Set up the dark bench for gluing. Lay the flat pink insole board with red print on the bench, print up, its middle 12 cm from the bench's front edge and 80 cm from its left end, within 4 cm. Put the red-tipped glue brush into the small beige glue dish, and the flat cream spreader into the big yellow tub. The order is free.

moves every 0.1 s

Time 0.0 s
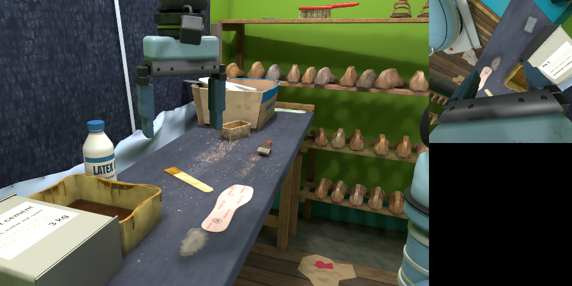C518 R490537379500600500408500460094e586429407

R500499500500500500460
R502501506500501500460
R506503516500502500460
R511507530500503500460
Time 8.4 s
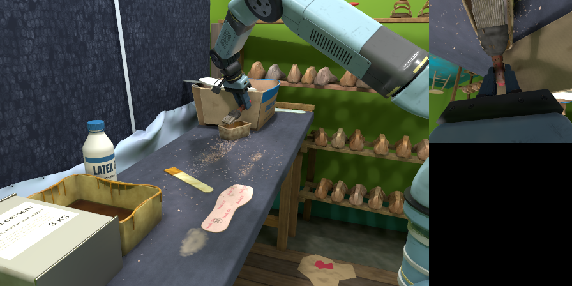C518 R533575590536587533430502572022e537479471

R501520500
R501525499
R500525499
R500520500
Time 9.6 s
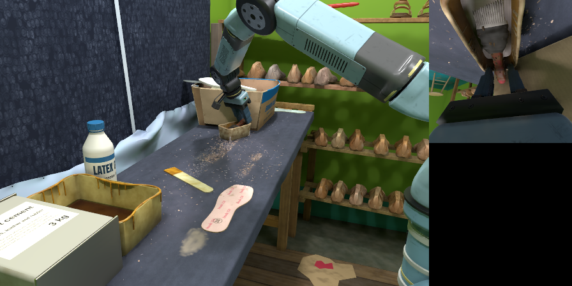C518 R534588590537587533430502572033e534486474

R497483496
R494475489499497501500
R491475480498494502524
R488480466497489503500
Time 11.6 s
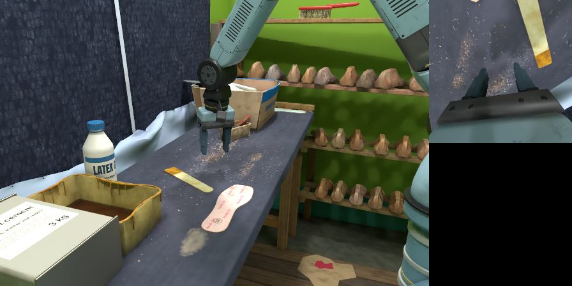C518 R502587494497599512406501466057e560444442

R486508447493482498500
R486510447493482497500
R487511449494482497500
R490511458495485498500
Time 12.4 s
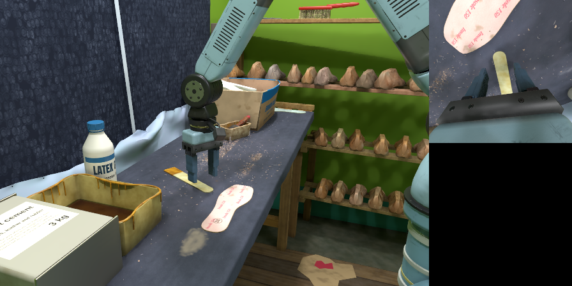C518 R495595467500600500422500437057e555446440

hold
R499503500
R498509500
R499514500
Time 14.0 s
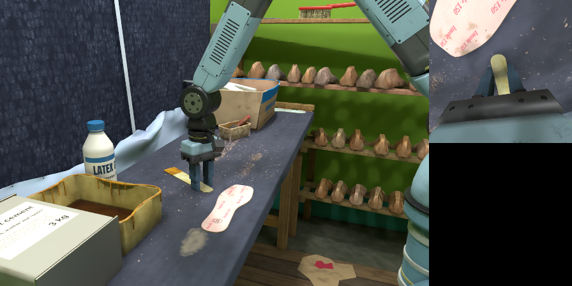C518 R494601467500600500422500437031e551450441

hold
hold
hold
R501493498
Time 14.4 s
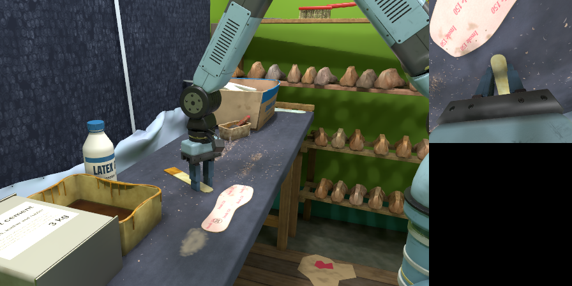C518 R494601467500600500422500437031e551450441

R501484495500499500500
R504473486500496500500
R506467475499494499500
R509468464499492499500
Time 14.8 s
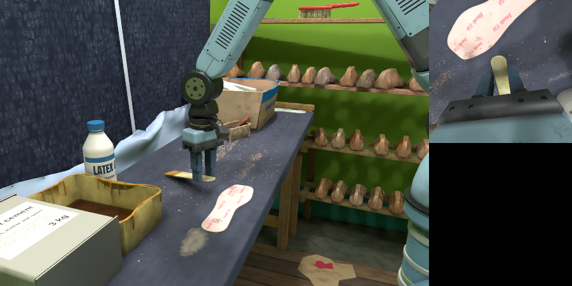C518 R496590459501600499426500432032e558444437

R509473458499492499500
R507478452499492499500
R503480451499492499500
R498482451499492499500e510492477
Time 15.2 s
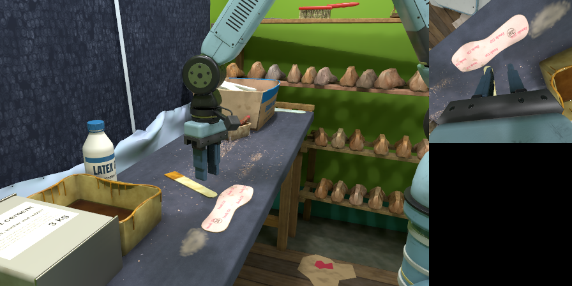C518 R498581439502600498435500424032e566438428

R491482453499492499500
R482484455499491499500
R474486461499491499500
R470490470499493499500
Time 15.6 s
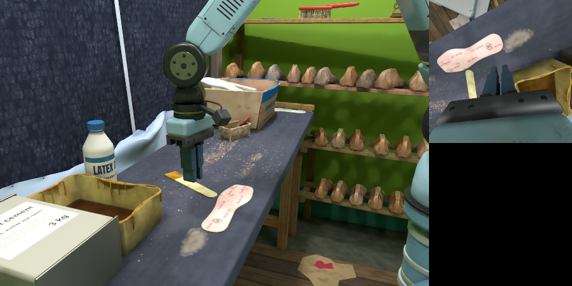C518 R489575421504600498445500416007e566437420

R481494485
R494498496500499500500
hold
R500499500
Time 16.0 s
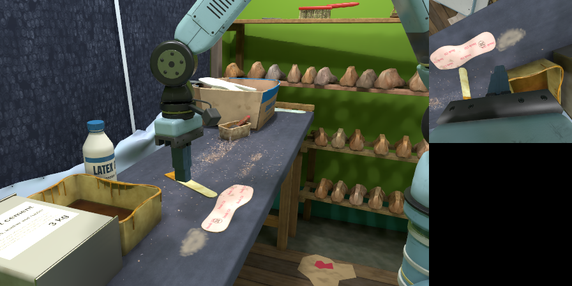C518 R486575419504600498447500415000e564439419

R501500505500501500540
R504504514500503500540
R508509528501506501540
R511514541501508501540
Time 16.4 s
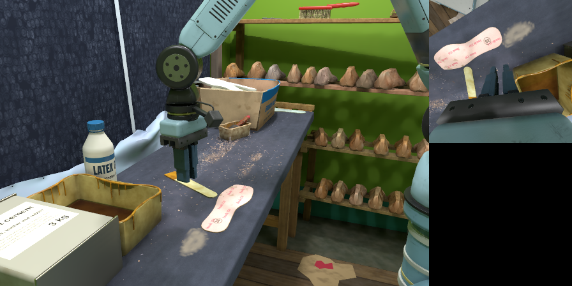C518 R488578428503600498442500419019e564439421

R512517548501509501540
R513519550501510502532
R513521549501510502500
R513523548501510501500
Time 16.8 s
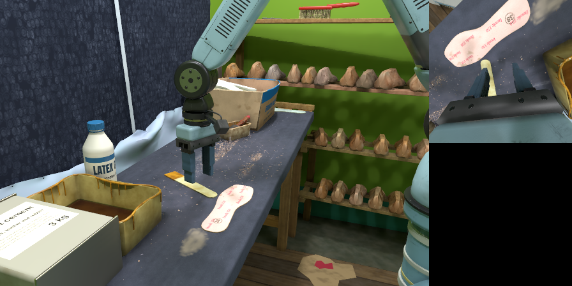C518 R494587449501600499431500428055e561441430

R510522540501509501500
R508520528501507501500
R505513516501504500500
R502505507501502500500
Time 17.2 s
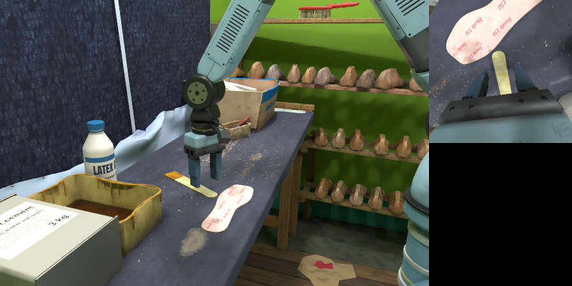C518 R497595460500600500425500434056e557445436

hold
hold
R500504499
R500509498
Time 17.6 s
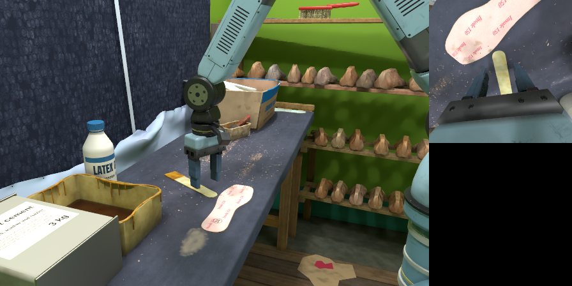C518 R497596460500600500424500434056e556445436

R500514498
R500515499
R501511500
R500505500
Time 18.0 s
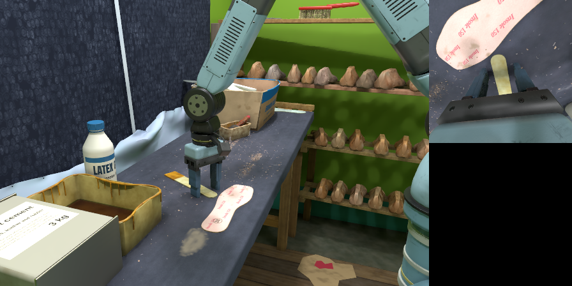C518 R497601459500600500425500434056e552448437

R500501499
hold
R500500499500500500460
R500500500500500500460
R500500500500500500460
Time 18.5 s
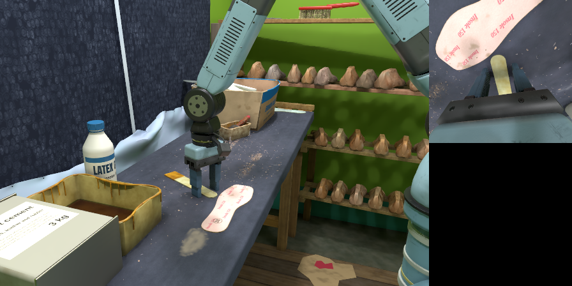C518 R497601459500600500425500434050e552448438

R500500500500500500460
R501500499500500500460
hold
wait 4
R500492498500499500500
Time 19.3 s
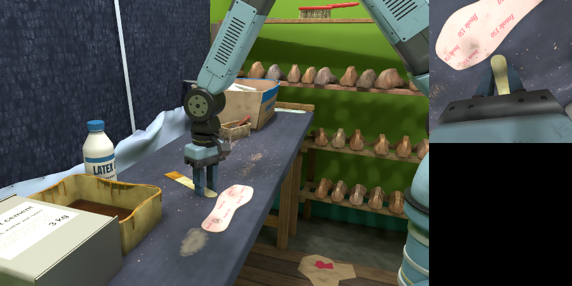C518 R497601459500600500425500434031e552448438

R500481494500498500500
R499469483500495499500
R498462472499492499500
R495464461499491499500
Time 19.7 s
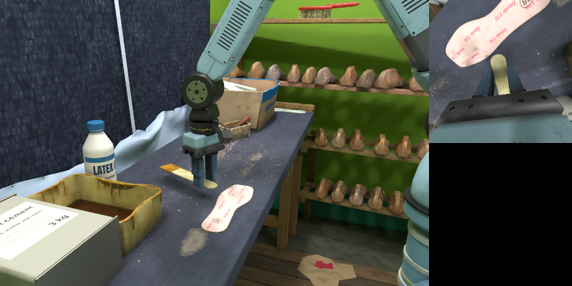C518 R496593454501600500428500430031e559442433

R491469454499491499500
R486475450499490498500
R481478451499490499500
R473481454499490499500
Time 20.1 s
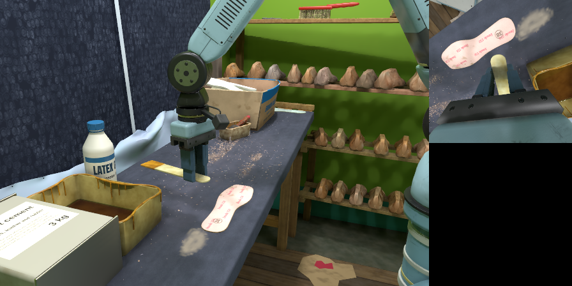C518 R490580433503600499440500420031e564439424

R466483459499490499500
R458487467499491498500
R453489472499491499500
R449493479499490499500e469522493
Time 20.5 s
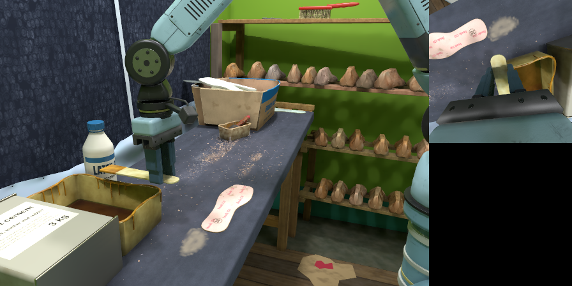C518 R473574418505600498452501412031e556444420

R449496484499490499500e467525495
R458501490499492499500e471524498
R470504495499495500500
R484503498
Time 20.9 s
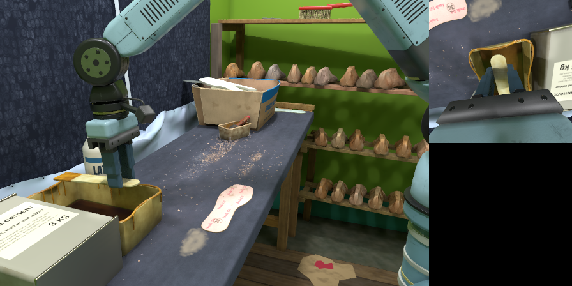C518 R455574413507600497463500407031e543453419

R495500500500499501500
hold
hold
hold
hold
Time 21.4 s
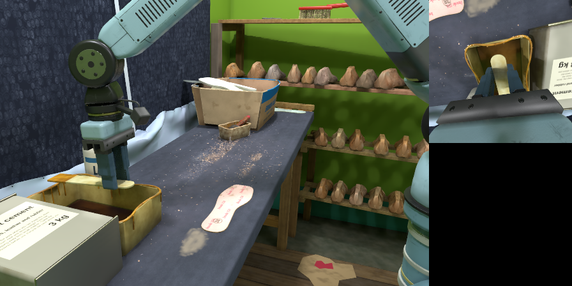C518 R454574413507600497464500407031e543454419

R501508500
R501518500
R500530500
R500536500
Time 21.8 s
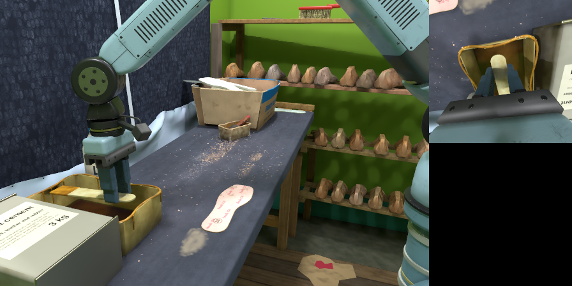C518 R454582413507600497464500407031e540457419

R500538500
R501533499
R500523499
R500512500500500500515
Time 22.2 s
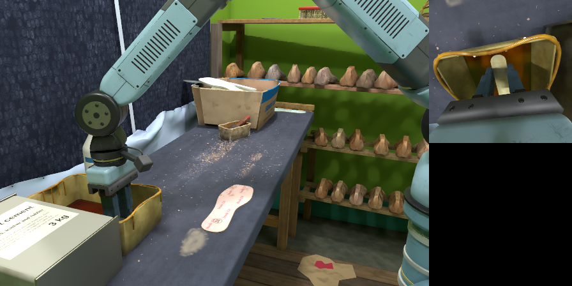C518 R454597413507600497464500407031e533464419

R500504500
hold
hold
hold
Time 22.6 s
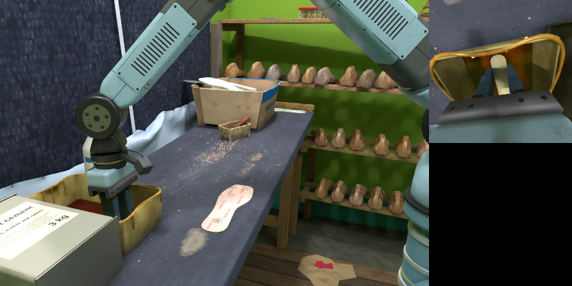C518 R454597413507600497463500407031e533464419

hold
hold
hold
hold
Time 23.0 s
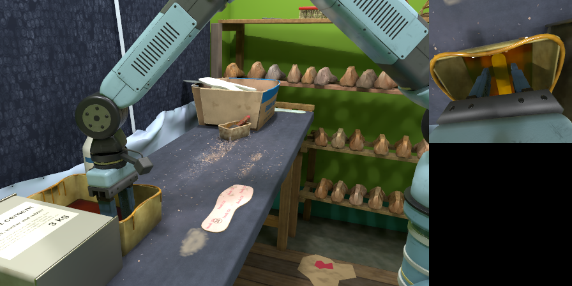C518 R454597413507600497463500407046e533464419

hold
R501491500
R501482500
R501472500500502500500
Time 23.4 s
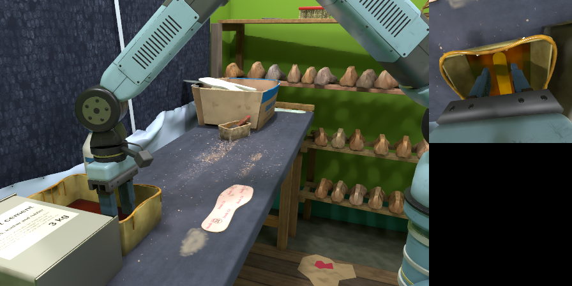C518 R454594413507600497463500407046e534463419

R501467499500505500533
R505466499501511501500
R509469499501516501500
R516474499500519500500
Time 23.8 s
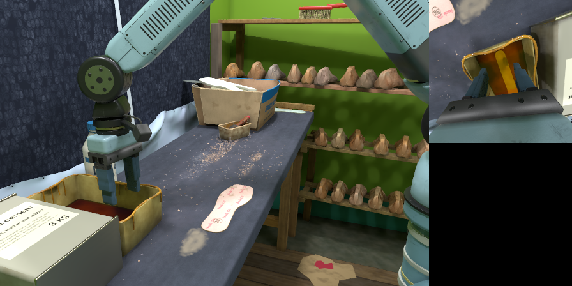C518 R457580413505600497447500415061e542455417

R522479499500520500500
R527485499501520501500
R529491500501519501500
R530497502501519500500
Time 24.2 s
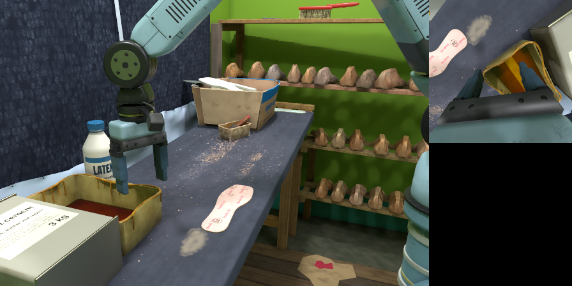C518 R468575413503600496425500434079e552447415

R531500504501520500500
R531503505501520500500
R530505507501519501500
R528508510501519501500
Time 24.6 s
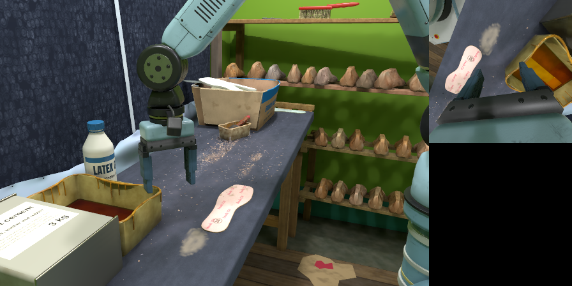C518 R481577416501600497409500459079e560441413

R528509511501519500500
R527510512500519500500
R526510514501520500500
R524512515501520500500
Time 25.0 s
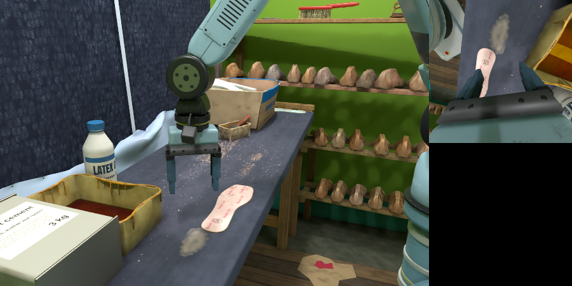C518 R493582421500600498401500487079e564439412

R523512515501519500500
R522513518501519500500
R521514517501519500500
R520516518501520500500
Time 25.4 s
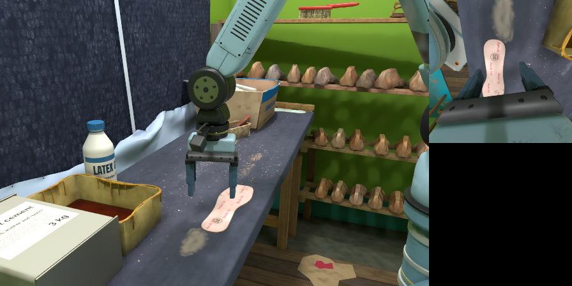C518 R502588429499600499401500516079e564438412

R518516517501519499500
R514515513501515499500
R509512508501511500500
R505506504501506500500
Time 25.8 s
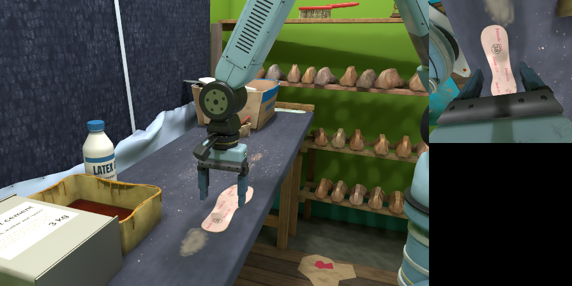C518 R507594434500600500407500536079e561440413

hold
R500498500500500500500
hold
R500500499
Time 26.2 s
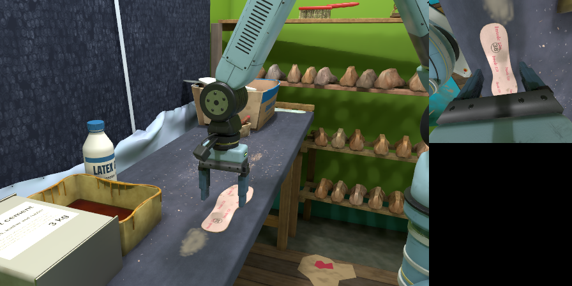C518 R507594434500600500407500536079e561440413

R499504499
R499509500
R500513500
R500514500
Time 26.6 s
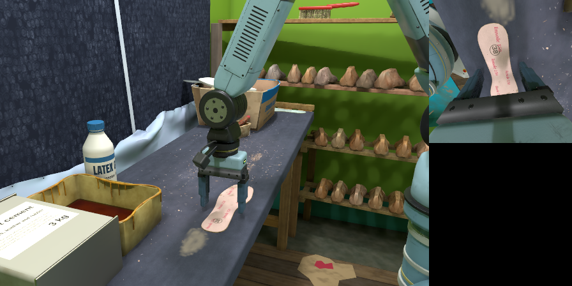C518 R507599434500600500407500536079e558442413

R500511500
R500506499
hold
R500500499500500500460
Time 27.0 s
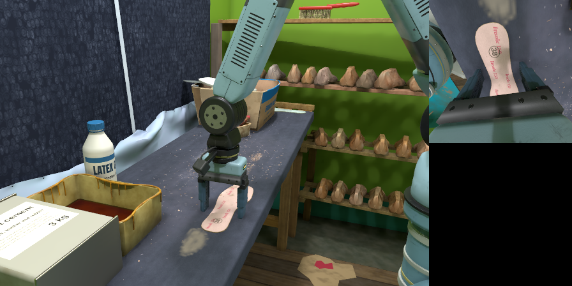C518 R507602434500600500407500536078e555444414

R500500499500500500460
R500500499500500500460
R500500500500500500460
R500500500500500500460
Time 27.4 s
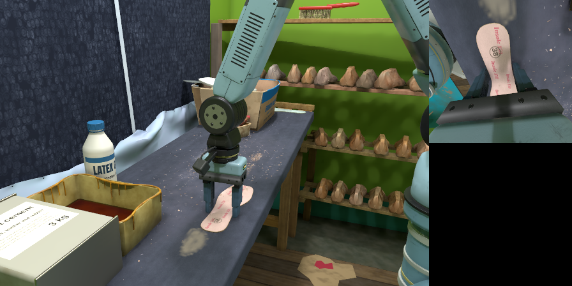C518 R507601434500600500407500536053e555444414

R500500500500500500460
R500500500500500500490
R500500500500500500490
R500500500500500500490
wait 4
R501494503
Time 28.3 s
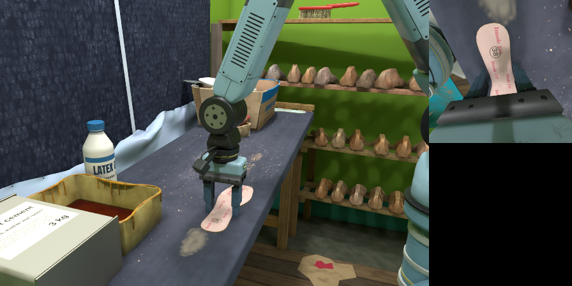C518 R507601434500600500407500536053e555444414

R502487508
R506482520
R509482533
R511485544e511493519
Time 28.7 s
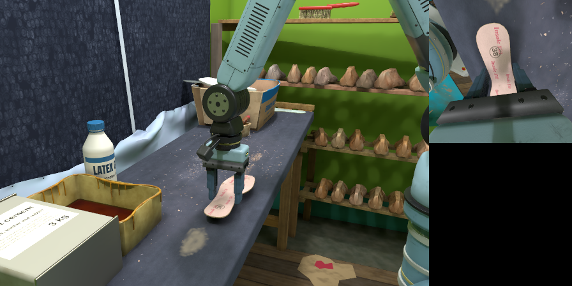C518 R509596442500600500407500536053e560441418

R512489549
R512492551
R512494550
R512495550
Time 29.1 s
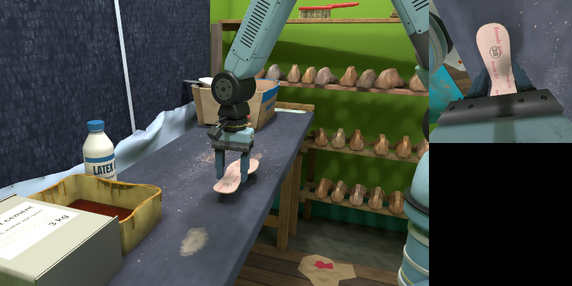C518 R514592463500600500407500536053e563440428

R513496550
R513497551
R513498551
R513499550
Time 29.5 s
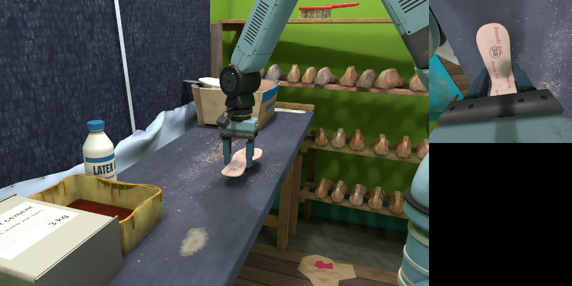C518 R520591485500600500407500536053e564441440

R512500550
R512502550
R512504548
R510506537
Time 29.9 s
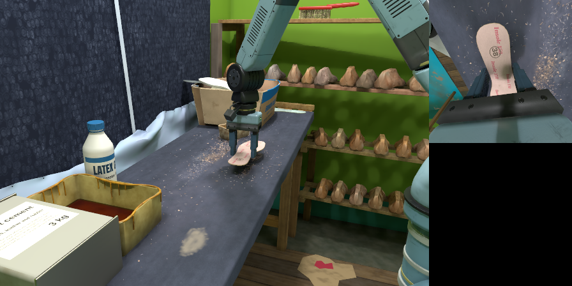C518 R525593506500600500407500536053e564444453

R506507524
R503503512
hold
hold
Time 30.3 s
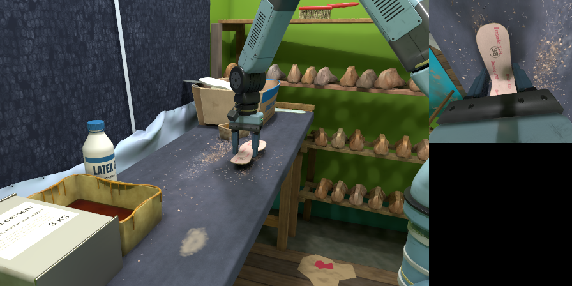C518 R527595513500600500407500536053e563447458

R500499499
hold
hold
R500503499
R501507499
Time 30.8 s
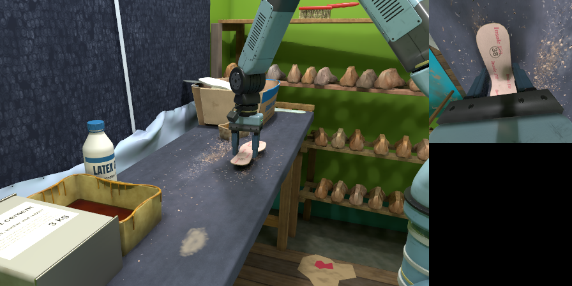C518 R527596513500600500407500536053e563447458

R501511500
R501512500
R500510499
R500505499500500500518
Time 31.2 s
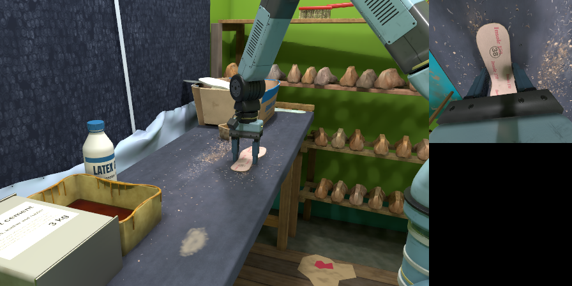C518 R527601513500600500407500536053e561450460

hold
hold
hold
hold
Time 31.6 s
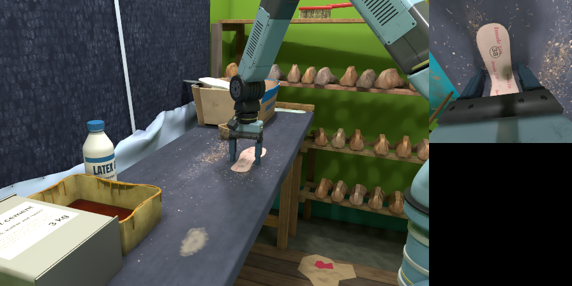C518 R527601513500600500407500536071e560450461

hold
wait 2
R500491499
R500481499500500500523
R500466499
